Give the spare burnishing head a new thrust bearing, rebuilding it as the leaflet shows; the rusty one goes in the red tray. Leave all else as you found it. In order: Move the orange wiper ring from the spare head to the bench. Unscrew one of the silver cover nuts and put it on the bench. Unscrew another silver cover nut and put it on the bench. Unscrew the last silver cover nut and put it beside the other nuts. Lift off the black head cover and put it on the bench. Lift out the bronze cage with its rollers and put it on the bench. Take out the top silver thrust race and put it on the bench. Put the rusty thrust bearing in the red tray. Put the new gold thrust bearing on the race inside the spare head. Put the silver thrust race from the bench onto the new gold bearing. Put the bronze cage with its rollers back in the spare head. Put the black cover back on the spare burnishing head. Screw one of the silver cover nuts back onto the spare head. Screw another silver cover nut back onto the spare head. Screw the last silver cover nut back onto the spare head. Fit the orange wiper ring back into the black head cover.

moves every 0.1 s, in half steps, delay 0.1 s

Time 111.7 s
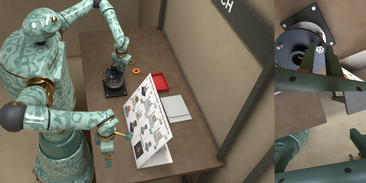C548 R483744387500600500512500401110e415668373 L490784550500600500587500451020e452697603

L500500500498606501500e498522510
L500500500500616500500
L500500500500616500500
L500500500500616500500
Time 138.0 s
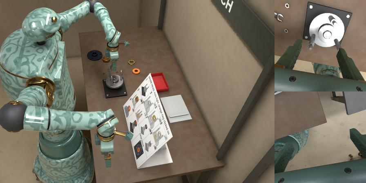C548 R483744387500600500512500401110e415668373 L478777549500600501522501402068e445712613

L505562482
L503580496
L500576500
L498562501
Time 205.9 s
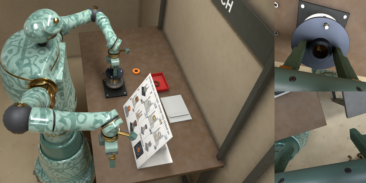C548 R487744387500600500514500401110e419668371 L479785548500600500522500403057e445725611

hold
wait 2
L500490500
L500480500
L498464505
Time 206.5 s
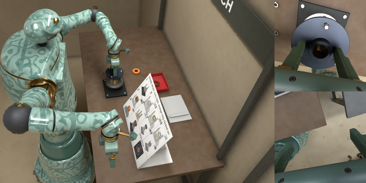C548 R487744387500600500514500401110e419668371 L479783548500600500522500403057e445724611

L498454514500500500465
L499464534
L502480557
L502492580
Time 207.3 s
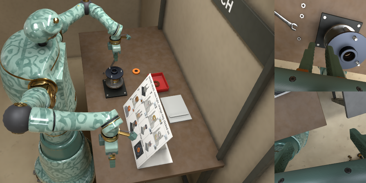C548 R487744387500600500514500401110e419668371 L479777572500600499522500403022e427720623

L502574553
L502588539
L502592530
L500588522
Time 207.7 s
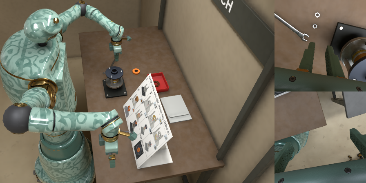C548 R487744387500600500514500401110e419668371 L480793583499600500522500403022e422727625

L499576516
L500554509
L499534503
L499516498
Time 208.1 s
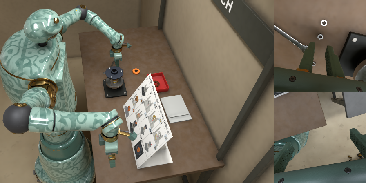C548 R487744387500600500514500401110e419668371 L480807586499600500522500402022e422732624

L499504498
hold
hold
L500512500
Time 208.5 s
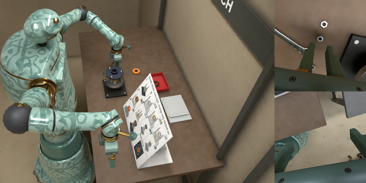C548 R487744387500600500514500401110e419668371 L480809586500600500522500402022e422732624

L501528502499502498500
L500540500
L501546502500502500500
L500542500
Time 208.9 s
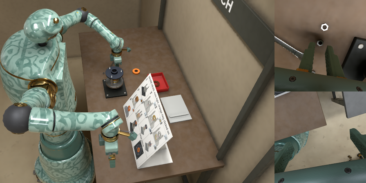C548 R487744387500600500514500401110e419668371 L480817587500600500521500402022e423736622

L500532500
L500516500
hold
hold
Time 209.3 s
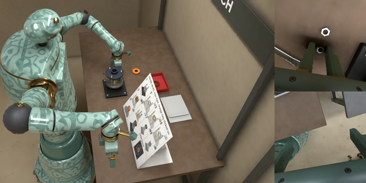C548 R487744387500600500514500401110e419668371 L480821586500600500521500402022e424738621

L500498500500500500486
hold
hold
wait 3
L500486500
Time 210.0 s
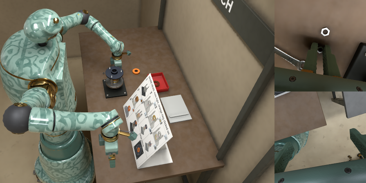C548 R487744387500600500514500401110e419668371 L480821587500600500521500402012e424738622

L500470500
L498444496
L501422493500498500500
L504406480500488500500
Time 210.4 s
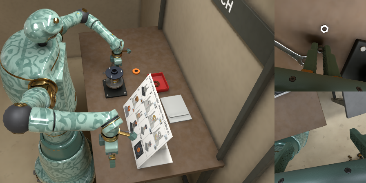C548 R487744387500600500514500401110e419668371 L480812586500600500521500402012e422733623

L508400467501476502500
L510400457501468502500
L512402452501468502500
L514406446499468503500
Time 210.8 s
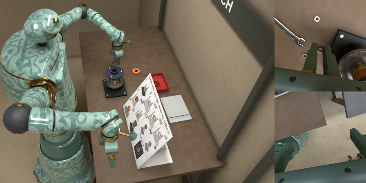C548 R487744387500600500514500401110e419668371 L482791579501600500538500408012e427726623

L515414439499468503500
L517440422500468500500
L522466409500468500500
L521488412500472500500
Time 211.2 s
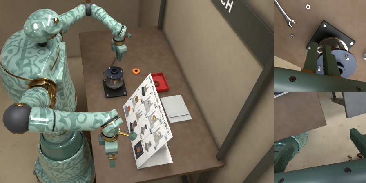C548 R487744387500600500514500401110e419668371 L486776564500600500559500419012e440719616

L519500426500478500500
L511510454500486500500
L505514478
hold
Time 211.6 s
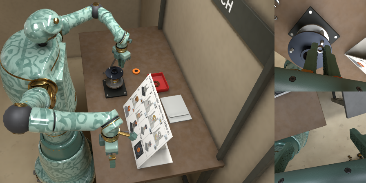C548 R487744387500600500514500401110e419668371 L489777550500600501570501428012e448719609

L500504500497500499500
hold
hold
hold
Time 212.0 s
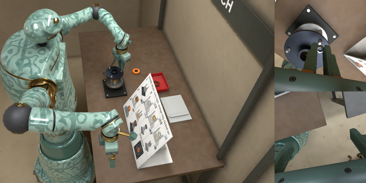C548 R487744387500600500514500401110e419668371 L490778550500600500570500428012e448719609

L498504501
L498508501
L498508501
L500508500
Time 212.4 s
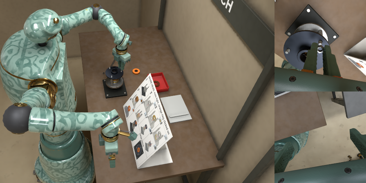C548 R487744387500600500514500401110e419668371 L489779550500600499570500428012e448720609

L500510500
L500510500
L498508501
L498508501
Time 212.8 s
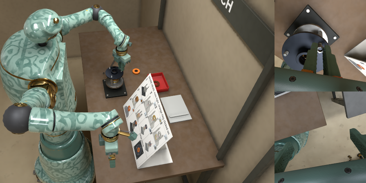C548 R487744387500600500514500401110e419668371 L490781550500600500570500428012e448721609

L498510501
L500510500
L499508498
L499506498
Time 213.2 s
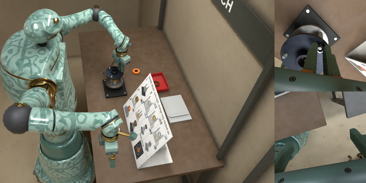C548 R487744387500600500514500401110e419668371 L490783550500600500570500429012e448722609

hold
hold
hold
L499498498500548500500
L499498498500598500500
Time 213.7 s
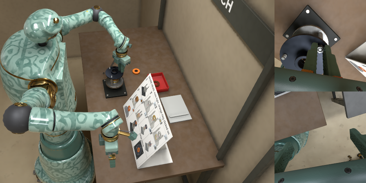C548 R487744387500600500514500401110e419668371 L489784550500600500567500426012e448723609

L499498498500616500500
L499498498499616498500
L499498498499616498500
L499498498500618500500
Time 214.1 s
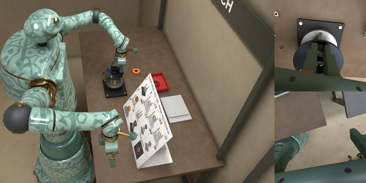C548 R487744387500600500514500401110e419668371 L489784550500600500489500401012e447728609

L499498498500618500500
L499498498500618500500
L499498498498618501500e496530496
L499498498498616501500
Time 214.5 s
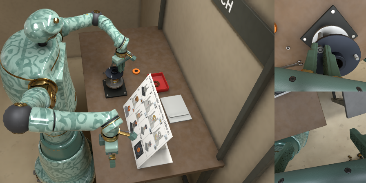C548 R487744387500600500514500401110e419668371 L489784550500600501416500446012e447733608

L499498498499616498500
L499498498499618498500
L499498498500618500500
L499498498500616500500e496530493
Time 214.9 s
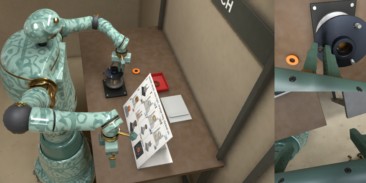C548 R487744387500600500514500401110e419668371 L489784550500600500404500529012e446738607

L499498498499616498500
L499498498497618499500
L499498498498618501500
L499498498500616500500e496532487
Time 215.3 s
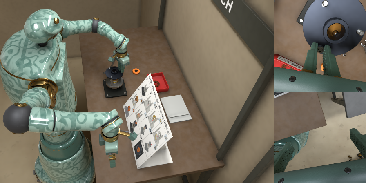C548 R487744387500600500514500401110e419668371 L489784550500600500461500592012e445743605

L499498498499616498500
L499498498499616498500
L500498500499616498500
L500498500500618500500e496516493
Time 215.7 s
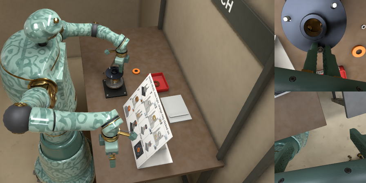C548 R487744387500600500514500401110e419668371 L489784550500600500545500589012e444750603

L500498500500618500500e499506498
L500498500498608501500
L500498500500568500500
L500498500499526498500
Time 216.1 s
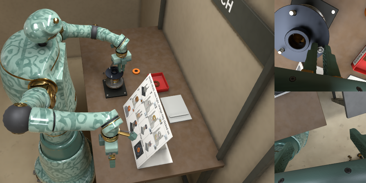C548 R487744387500600500514500401110e419668371 L489784550500600500596500529012e444752601

hold
hold
L500498500500498500514
L500498500500498500508
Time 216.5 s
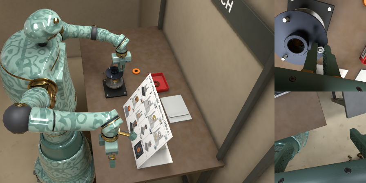C548 R487744387500600500514500401110e419668371 L489784550500600500597500524018e444752601

L499500498500492500500
L497500499500452500500
L498500501500408500500
L500498500500388500500
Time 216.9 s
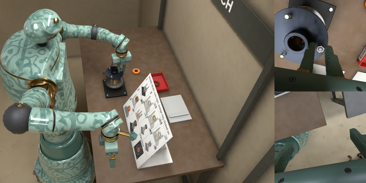C548 R487744387500600500514500401110e419668371 L489784550500600500588500547020e444749603

L500498500500384500500e504470513
L498498501500382500500
L498498501500382500500
L500498500500384500500
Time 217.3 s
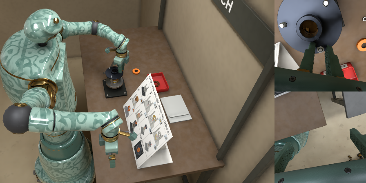C548 R487744387500600500514500401110e419668371 L489784550500600500521500598020e445742606

L500498500500384500500e504478507
L499498498500384500500
L497498499498384501500
L498498501500384500500
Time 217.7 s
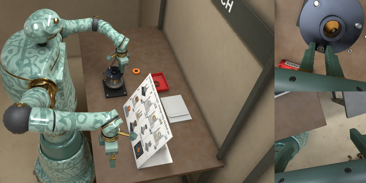C548 R487744387500600500514500401110e419668371 L489784550501600500439500579020e446737607

L498500501501382502500
L500500500500382500500e504480503
L500498500500384500500
L499498498500384500500
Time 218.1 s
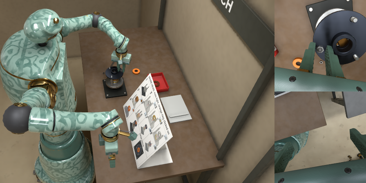C548 R487744387500600500514500401110e419668371 L489784550501600500400501503020e447732608

L500498500500384500500
L498498501500384500500
L498498501498382501500
L500498500498382501500
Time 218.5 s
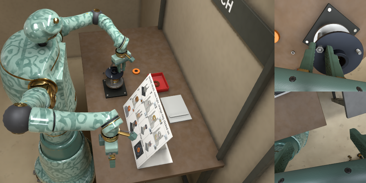C548 R487744387500600500514500401110e419668371 L489784550500600500433501426020e448726609

L500498500500384500500e504484498
L500498500500384500500
L498500501500384500500
L498498501500382500500
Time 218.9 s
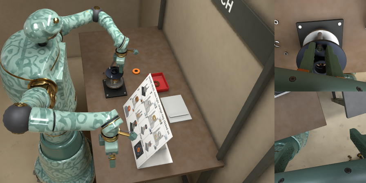C548 R487744387500600500514500401110e419668371 L490783550501600500514500401020e448722609

L499498498500392500489
L499498498500432500500
hold
L500498500500496500500
